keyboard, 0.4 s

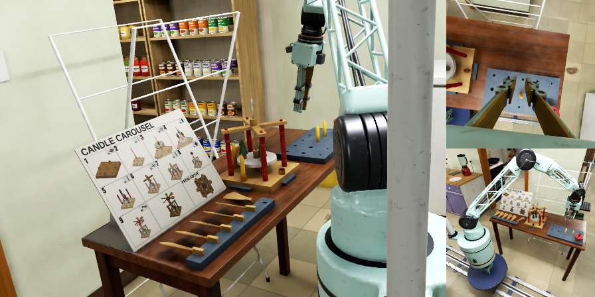R 254 408 1682, -18 98 10, 56 1 83, 28. Base. Camera 579, -3 31 95, 99 11 0

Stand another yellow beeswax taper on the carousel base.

> d52 f49 s21
